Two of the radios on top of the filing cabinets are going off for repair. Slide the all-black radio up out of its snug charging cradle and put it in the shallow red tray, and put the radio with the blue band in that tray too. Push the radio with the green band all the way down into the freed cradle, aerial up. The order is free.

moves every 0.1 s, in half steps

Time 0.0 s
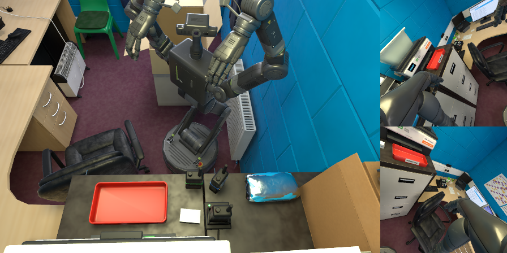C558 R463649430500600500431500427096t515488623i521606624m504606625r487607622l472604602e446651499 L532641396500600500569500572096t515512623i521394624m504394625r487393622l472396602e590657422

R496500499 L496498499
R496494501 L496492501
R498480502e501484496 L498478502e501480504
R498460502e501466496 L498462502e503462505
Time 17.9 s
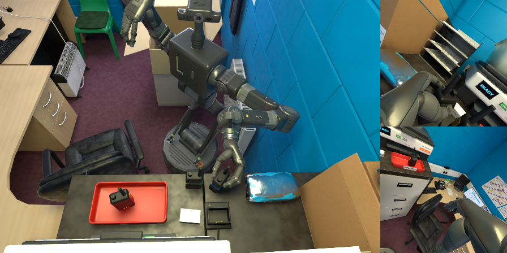C558 R463633430500600500431500427096t515488623i521606624m504606625r487607622l472604602e446635498 L531676311438527426423500564028t516475624i520432625m504432625r487433622l473433610e607699386

Lt502468488
L497496504
hold
hold
hold
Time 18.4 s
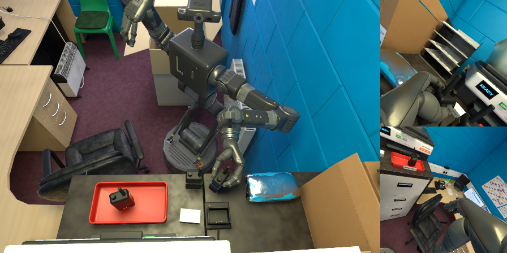C558 R462633430500600500431500427096t515488623i521606624m504606625r487607622l472604602e446635498 L531676312438527426423500564028t516475624i520432625m504433625r487434622l473434610e607699386

L497480504
L497464506
L497452504
L500450502
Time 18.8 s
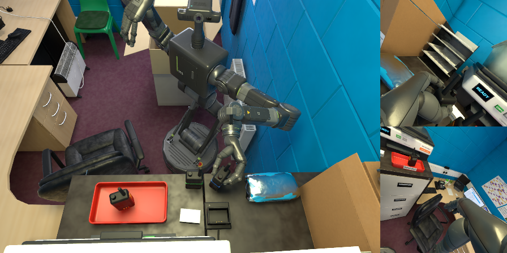C558 R462633430500600500431500427096t515488623i521606624m504606625r487607622l472604602e446635498 L531670312438527426423500564028t516475624i520432625m504433625r487434622l473434610e606695386

L500452502
L500462502
L498476502
hold
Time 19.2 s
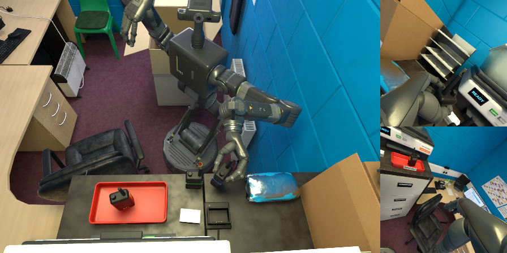C558 R462633430500600500431500427096t515488623i521606624m504606625r487607622l472604602e446635498 L531664312438527426423500564028t516475624i520432625m504433625r487434622l473434610e605690387

L497496504
hold
Lt501468488m500508497
hold
L497494506
L493480519
L488462539498502500500
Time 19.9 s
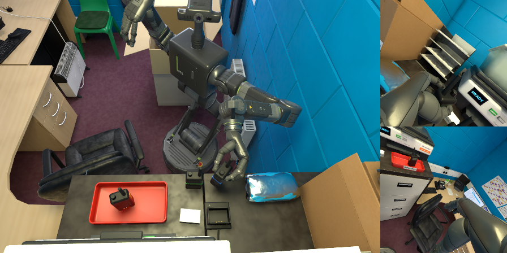C558 R463633430500600500431500427096t515488623i521606624m504606625r487607622l472604602e446635498 L531663313438527426423500564028t516475624i520432625m504433625r487434622l473434610e605689387

L482442562498506500500
L474432575e493460509
L460430575500504498500
L442436562498502498500
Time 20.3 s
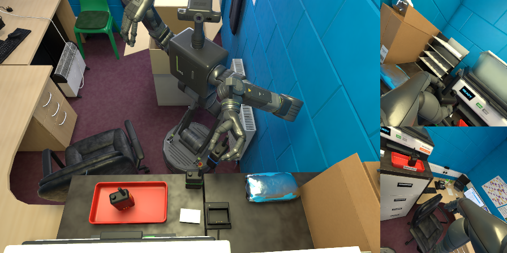C558 R463633430500600500431500427096t515488623i521606624m504606625r487607622l472604602e446635499 L526651326436526428425501567028t516475624i520432625m504433625r487434622l473434610e603680389

L420446534498498498500
L402460505498492498500
L397482474498486498500t500468488r501505499l499501500
L400500454498484498500
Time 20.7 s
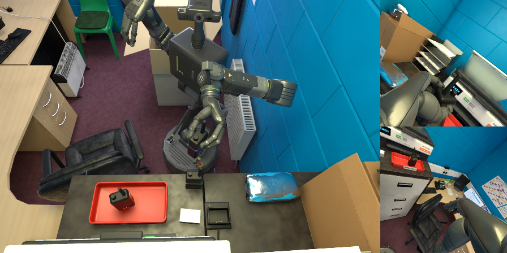C558 R463633430500600500431500427096t515488623i521606624m504606625r487607622l472604602e446635498 L509643329440526424422503563028t516475624i520432625m504433625r487434622l472434610e589661391

L408512443496484497500l500502499e396460480
L412516440496484497500e394488465
L417526436496488499500e396516452
L421536433498490500500e403538447
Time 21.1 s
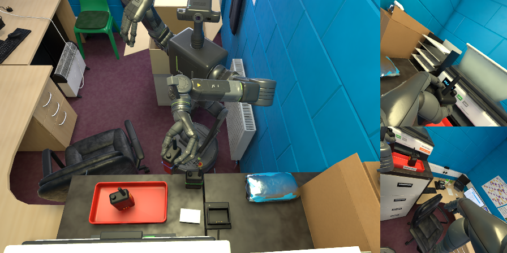C558 R462633430500600500431500427096t515488623i521606624m504606625r487607622l472604602e447635498 L491647316449526418416505554028t515475624i520432625m504433625r487434622l472435609e567657385

L428546430e413550448
L432554429498498498500e424548458
L443562435
L456566445
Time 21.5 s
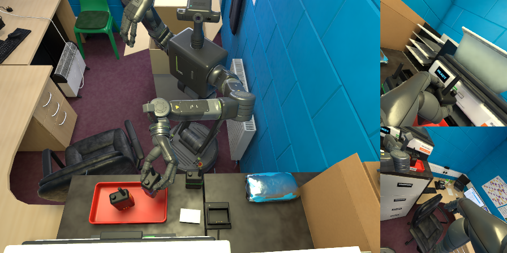C558 R462633429500600500431500427096t515488623i521606624m504606625r487607622l472604602e446635498 L477658301451526417415506552028t515475624i520432625m504433625r487434622l472435609e551666377

L473570465
L489570482498500500500
L496560497
L500544502
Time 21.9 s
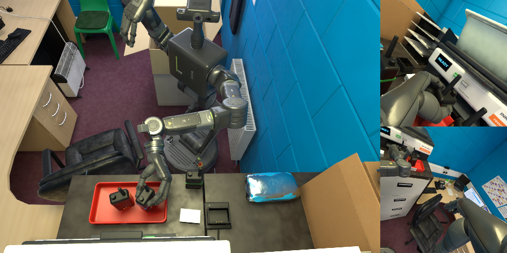C558 R462633429500600500431500427096t515488623i521606624m504606625r487607622l472604602e446635498 L473672295451525416415507552028t515475624i520432625m504433625r487434622l472435609e548671374

L499522506
L499506506
hold
L499500504
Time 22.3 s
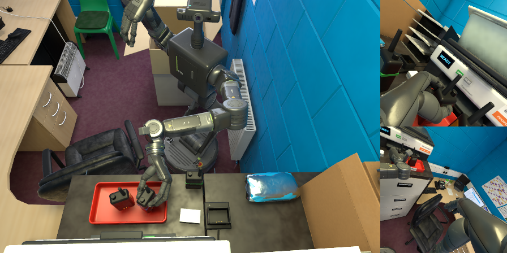C558 R462633430500600500431500427096t515488623i521606624m504606625r487607622l472604602e446635498 L473675295451525416415507552028t516475624i520432625m504433625r487434622l472435609e548672373

hold
Lt499483495i501510497m500504498r500503499l500501500
L499496504t499500500i500501500m500501500r500500501l500499500
Lt500501500i500499500m500499500r500499500
Lt500501500i499498500m500498500r500498500l500498500
Lt500501500i500498500m500497500r500497499l500497500
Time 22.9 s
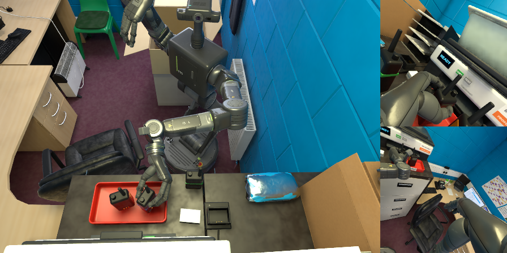C558 R462633429500600500431500427096t515488623i521606624m504606625r487607622l472604602e446635498 L473675295451526417415506552033t516478624i520430625m504431625r487432622l473433609e548672373

Lt500502500i500497500m500497500r500497500l500497500
Lt499507500i500492500m500492500r500490500l500488500
Lt499511500i500488500m500487500r500488500l500484500
Lm500490500r500488500l500487500
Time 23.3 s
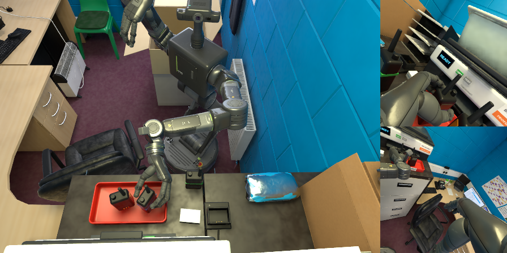C558 R462633430500600500431500427096t515488623i521606624m504606625r487607622l472604602e446635498 L473675295451526417415507552052t515487624i520420626m504420625r487421622l473418609e548672373

L503496505i501495500l500495500
Ll500498500
L503496505
Ll500499500
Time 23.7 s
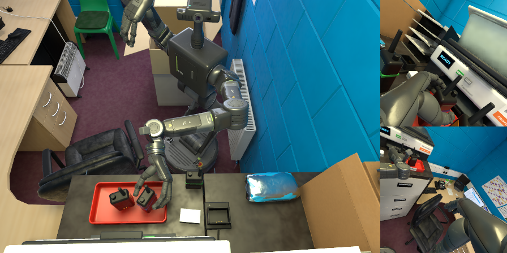C558 R462633430500600500431500427096t515488623i521606624m504606625r487607622l472604602e446635498 L474675296451526417415506552058t515490624i521417626m504417625r487416622l473415609e548672373

hold
hold
L503470509500506500500
L508440515500512500500
L513410520500516502500
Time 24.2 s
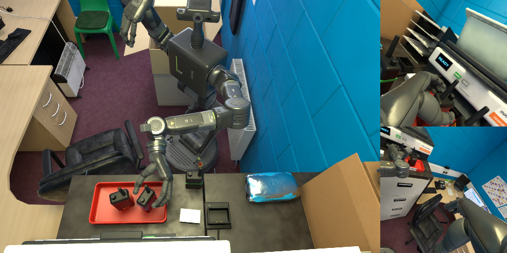C558 R462633429500600500431500427096t515488623i521606624m504606625r487607622l472604602e446635498 L474670296448526418417507555058t515490624i521417626m504417625r487416622l473414609e551670374

L517398523502520502500
L525392524502524500500
L538398526502528500500
L564416528502532500500
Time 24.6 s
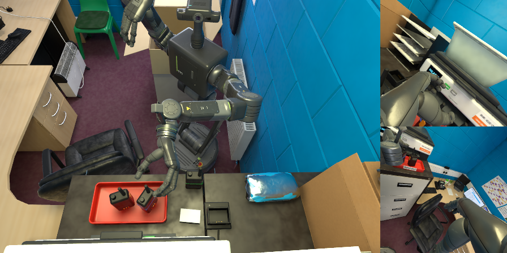C558 R462633430500600500431500427096t515488623i521606624m504606625r487607622l472604602e446635498 L479650301436526428426505568058t515490624i521417626m504417625r487416622l473414609e560665377

L588438532502536500500
L606462535502538502500
L612484536504540503500e622570511
L612504534504540503500
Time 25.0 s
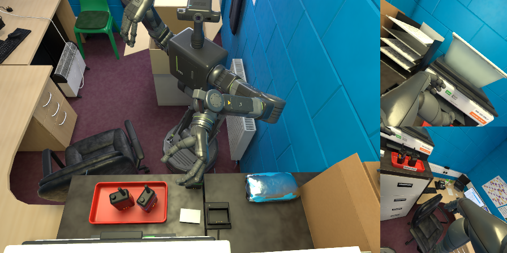C558 R463633429500600500431500427096t515488623i521606624m504606625r487607622l472604602e446635498 L498642307419527447446503584058t515490624i521417626m504417625r487416622l473414609e584673379

L607520529502540500500
L597538525502538500500
L588554520502538500500
L574570516502538502500
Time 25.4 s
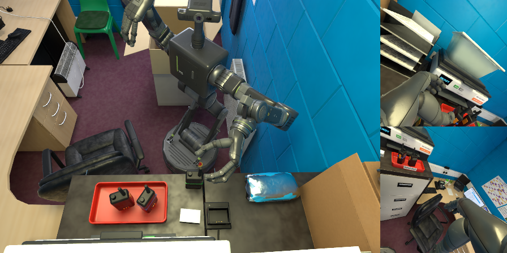C558 R463633430500600500431500427096t515488623i521606624m504606625r487607622l472604602e446635498 L519649313408527471470501595058t515490624i521417626m504417625r487416622l473414609e602692383

L559576511502536502500
L540568506500528500500
L524550502500520498500
L508528501500512498500
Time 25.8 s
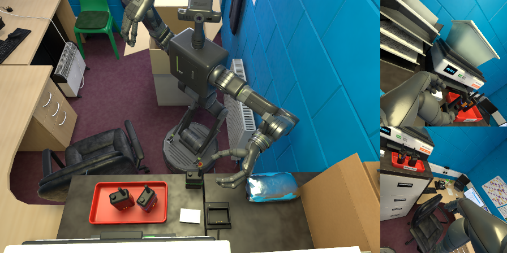C558 R463633430500600500431500427096t515488623i521606624m504606625r487607622l472604602e446635499 L528663315404526490490500599058t515490624i521417626m504417625r487416622l473414609e609706387

hold
L496500501
hold
hold
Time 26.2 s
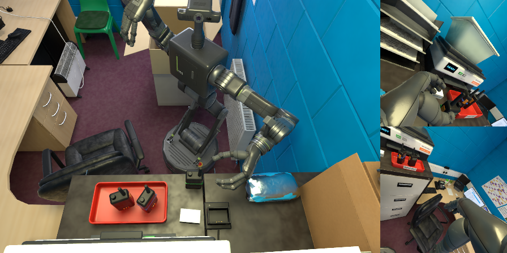C558 R462633430500600500431500427096t515488623i521606624m504606625r487607622l472604602e446635499 L528664315404526492492500600058t515490624i521417626m504417625r487416622l473414609e609707387

hold
hold
L496500499
L494500499
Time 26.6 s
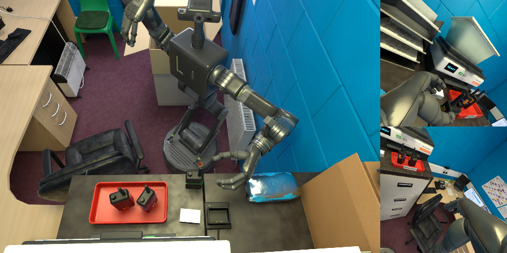C558 R463633430500600500431500427096t515488623i521606624m504606625r487607622l472604602e446635498 L529664315404526492492500600058t515490624i521417626m504417625r487416622l473414609e609707387

hold
hold
hold
L480512501
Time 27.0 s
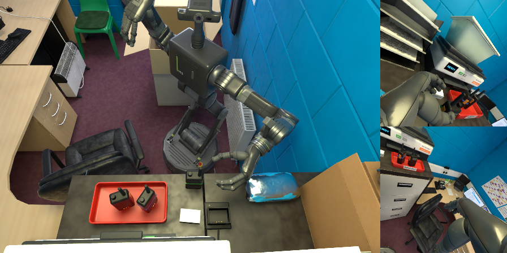C558 R462633430500600500431500427096t515488623i521606624m504606625r487607622l472604602e446635499 L528664314404526492492500600058t515490624i521417626m504417625r487416622l473414609e609707387

L460526498
L440536493
L435538490
L438536492
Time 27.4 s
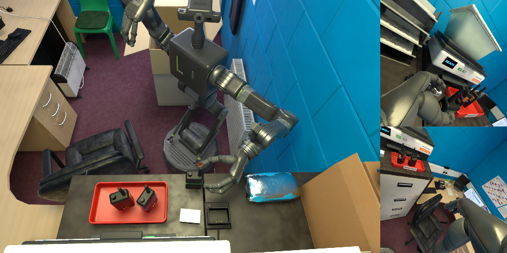C558 R463633430500600500431500427096t515488623i521606624m504606625r487607622l472604602e446635499 L518671313404526492492500600058t515490624i521417626m504417625r487416622l473414609e608705386

L452530497t500497500i500502500m500502500r500503500l500503500
L466518499t500491500i500508500m500508500r500508500l500509500
L478512501t500488500i500512500m500512500r500512500l500512500
L488504502t500489500i500512500m500512500r500512500l500512500
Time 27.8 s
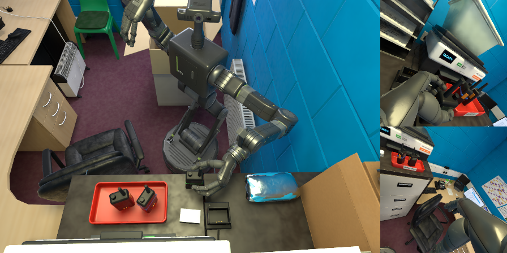C558 R462633430500600500431500427096t515488623i521606624m504606625r487607622l472604602e446635498 L511676312404526492492500600043t515482624i521425626m504425625r487424622l473423609e607704385

Lt500490500i500513500m500511500r500513499l500512500
Lt500501500i500501500m500502501r500506499l500505500
Lt501492498i500503499m500499500l500501500
Lt502476493i499508497m500501498r500502499
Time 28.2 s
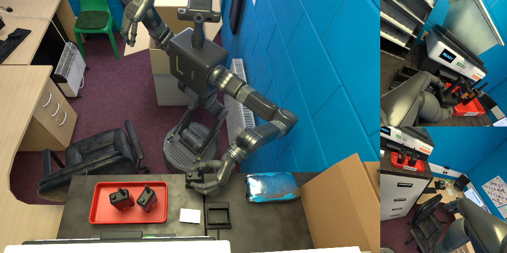C558 R463633430500600500431500427096t515488623i521606624m504606625r487607622l472604602e446635498 L511676312404526492492500600032t515479625i521432626m504431626r487433622l473432609e607703385

Lt503466488i499516494m501506497r501505499l500501500
Lt502470489i499517494l500503500
Lt502468488i500521493m500510497r501506498
Lm500510497
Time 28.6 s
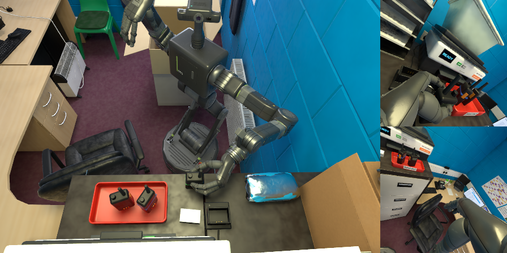C558 R462633430500600500431500427096t515488623i521606624m504606625r487607622l472604602e446635498 L511676312404526492492500600028t516475624i521432625m504432625r488432622l472432609e607703385

Ll501503499
L497496504l501503499
L497494506
L499494506
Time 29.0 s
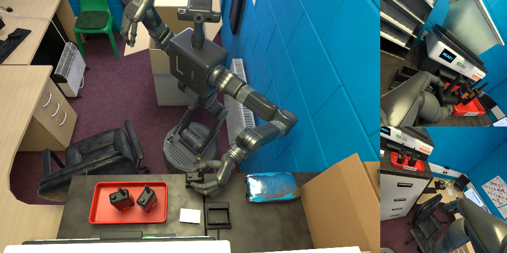C558 R462633430500600500431500427096t515488623i521606624m504606625r487607622l472604602e446635498 L510676312404526492492500600028t516476624i522433625m504433624r488433621l473434609e607703385

hold
hold
hold
L500470498
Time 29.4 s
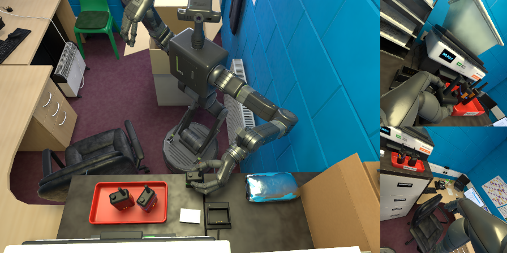C558 R462633430500600500431500427096t515488623i521606624m504606625r487607622l472604602e446635498 L511676313404526492492500600028t516476624i522433625m504433624r488434621l473434609e607704385

L508442489
L523428469496498499500
L541434446496496499500
L556448426494498501500e476472486
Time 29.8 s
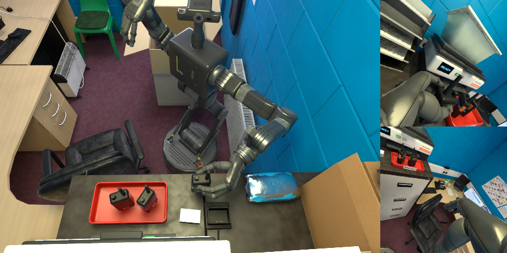C558 R462633430500600500431500427096t515488623i521606624m504606625r487607622l472604602e446635499 L517663304404526491491502600028t516476624i522433625m504433624r488434621l473434609e603697383

L562462416494500501500e471474481
L562480416496504501500
L554488427496506501500
L538506449
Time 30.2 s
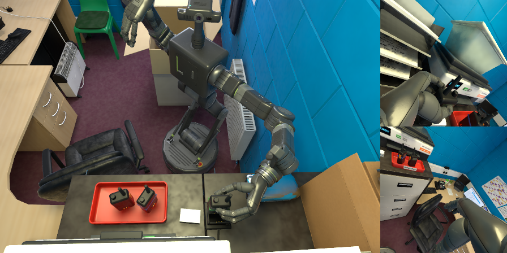C558 R463633429500600500431500427096t515488623i521606624m504606625r487607622l472604602e446635499 L528660288403525493494505600028t516476624i522433625m504433624r488434621l473434609e597692380

L518516474496502499500t501467488m500507498r500504499l501501500
L507514493
hold
hold
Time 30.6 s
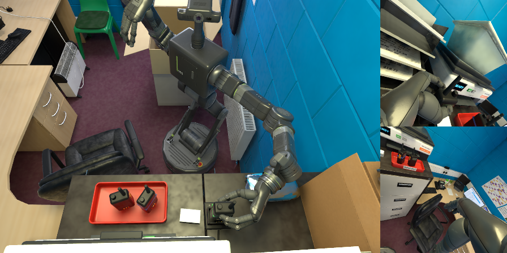C558 R462633430500600500431500427096t515488623i521606624m504606625r487607622l472604602e446635499 L530662286403525494495506600028t516476624i522433625m504433625r487433621l473434609e596692379

L499498504500498500500
hold
hold
hold
L500510502
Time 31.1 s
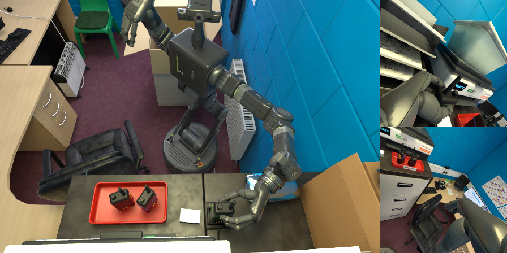C558 R462633430500600500431500427096t515488623i521606624m504606625r487607622l472604602e446635499 L530663286404525493494506600028t516476624i522433625m504433625r487434621l473434609e596692379

L502526502500502500500
L501542504t500467488l500501500
L497544504
L497538504
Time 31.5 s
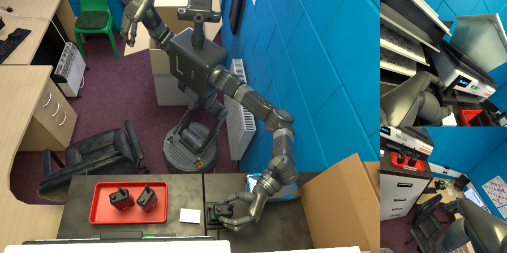C558 R462633430500600500431500427096t515488623i521606624m504606625r487607622l472604602e446635499 L530670285403525494495506600028t516476624i522433625m504433625r487433621l473434609e599696380

L495526503
L497514504500500498500
L497506504
hold
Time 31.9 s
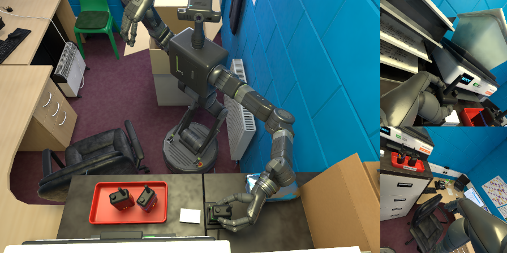C558 R462633430500600500431500427096t515488623i521606624m504606625r487607622l472604602e446635499 L530673286403525493495506600028t516476624i522433625m504433625r487433621l473433609e600697380

hold
hold
L498504500t499483496i499510498m500504499r500502500
L500500500t499500500i500501500m500501500r500500501l500499500
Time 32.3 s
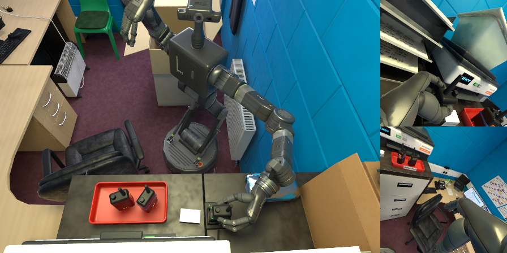C558 R463633430500600500431500427096t515488623i521606624m504606625r487607622l472604602e446635499 L530673286403525494495506600029t516476624i522433625m504433625r487433621l473434609e600697380

L498498500t500501500i500499500m500499500r500499500
L500492500t500501500i500498500m500498500r500498499l500498500
L518476503t500501500i500498500m500497500r500497499l500497500
L539458508t500501500i500497500m500497500r500497500l500497500
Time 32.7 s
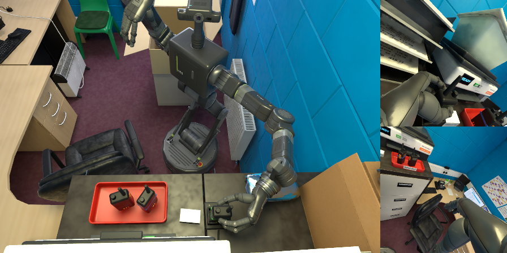C558 R462633430500600500431500427096t515488623i521606624m504606625r487607622l472604602e446635499 L531672285404526494495506600034t516479625i522430625m504431625r487431621l473431609e599696380

L560442517500494500500t499508499i500492500m500492500r500492501l500489500
L570436529500488500500t499512499i500487500m500487500r500487501l500486500
L567446549500478500500t499509500i499490500r500488500
L557462563500470500500
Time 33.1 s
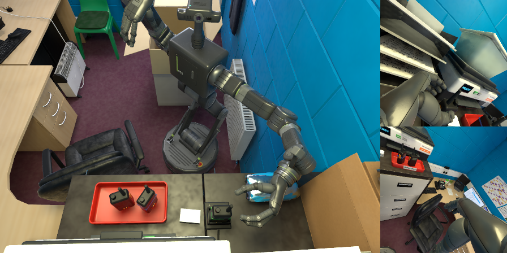C558 R462633430500600500431500427096t515488623i521606624m504606625r487607622l472604602e446635499 L545661290404526486487506599056t515489624i522418626m504418625r487419622l473417609e603697383

L541474561500470500500l499497500
L527478545500478500500
L510486524500488500500t500499500
hold
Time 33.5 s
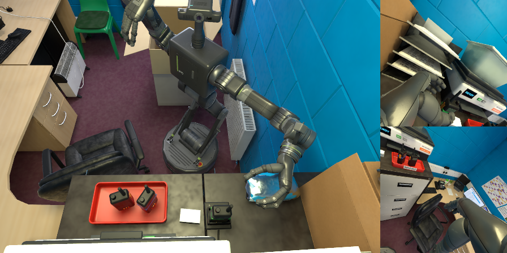C558 R463633430500600500431500427096t515488623i521606624m504606625r487607622l472604602e446635499 L552657299408525470471506595058t515490624i521417625m504417625r487416621l473414609e609704387

hold
hold
hold
L497498504
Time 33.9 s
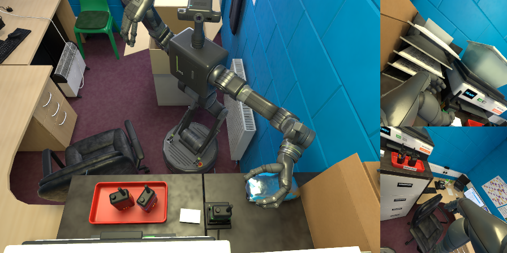C558 R463633430500600500431500427096t515488623i521606624m504606625r487607622l472604602e446635499 L552657298408526470471505595058t515490624i521417625m504417625r487416621l472414609e609704387

hold
hold
hold
hold
